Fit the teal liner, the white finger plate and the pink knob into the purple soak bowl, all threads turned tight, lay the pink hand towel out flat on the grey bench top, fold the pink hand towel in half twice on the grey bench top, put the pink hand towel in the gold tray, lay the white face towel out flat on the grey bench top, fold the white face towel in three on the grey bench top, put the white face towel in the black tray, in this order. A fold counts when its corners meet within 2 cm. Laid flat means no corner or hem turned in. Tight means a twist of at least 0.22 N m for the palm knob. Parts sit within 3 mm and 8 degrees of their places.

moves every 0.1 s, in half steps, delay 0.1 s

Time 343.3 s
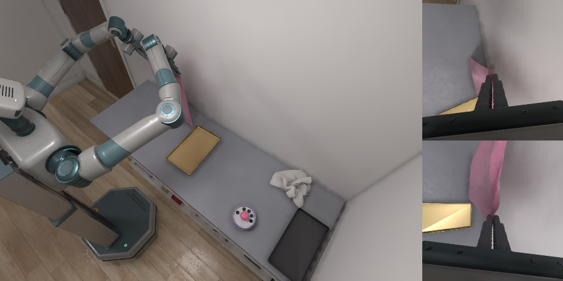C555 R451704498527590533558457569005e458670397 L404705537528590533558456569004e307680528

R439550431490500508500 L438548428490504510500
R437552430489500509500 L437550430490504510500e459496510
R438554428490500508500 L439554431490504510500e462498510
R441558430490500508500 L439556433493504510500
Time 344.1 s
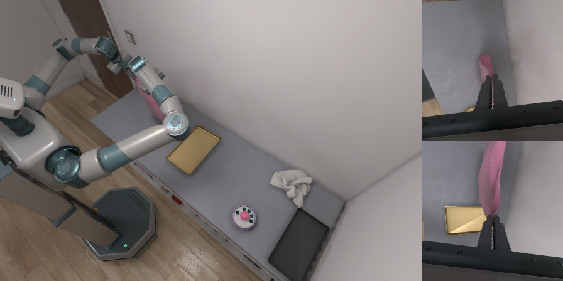C555 R432723475520595524561469573005e464679389 L384723514521595525565467568004e295683531

R445568435490502508500 L446566438493506510500
R448570437493500507500 L447570439493506510500
R453574441493500507500 L449574443492506509500
R460580445493500507500 L455580449492508509500
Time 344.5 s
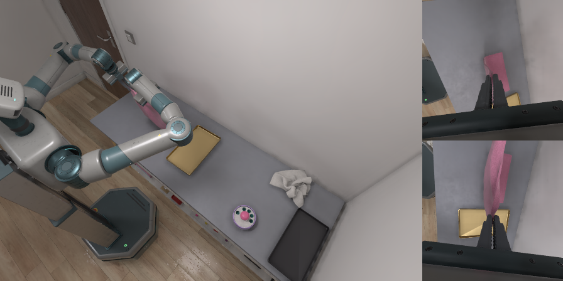C555 R423735464517597520562474574005e466685387 L375735504518596521569473567004e292690532

R464584451491500506500 L460586453493508510500e488548504
R466588457491500506500e503552495 L464590458494508508500
R467590460491500506500 L466592462494508508500
R469588461494500505500 L466590464494508508500
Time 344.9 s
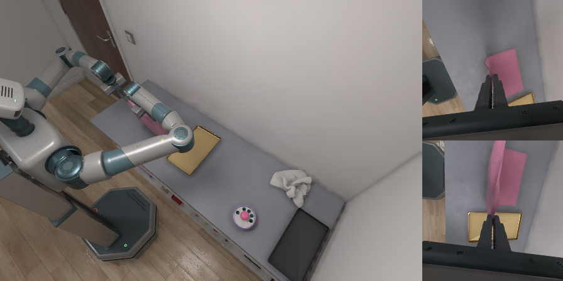C555 R417749457513598516563479575005e467694385 L369750496515598517573478565004e290698533

R467588460494500505500 L465590463494508508500
R470582462494500505500 L465584466495508507500
R472574466 L468574468495506507500
R476560471495500504500 L474560475495506507500
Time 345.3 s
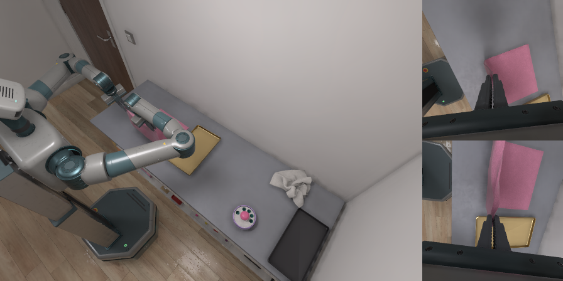C555 R412764451510599513564484575005e467704384 L364765491512598513577483562004e288708532

R480546479 L481546482e492526497
R487528486496500502500 L486528488
hold
hold
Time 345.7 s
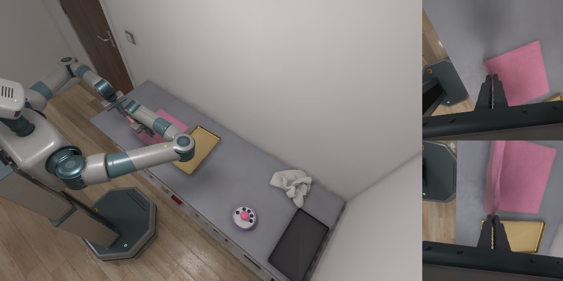C555 R409771448508599511564486576005e466707384 L361772488510599511578485560004e287711532

L497500498
hold
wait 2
R510496507 L508498510499498502500
R521492519497500501500 L518494523496496502500
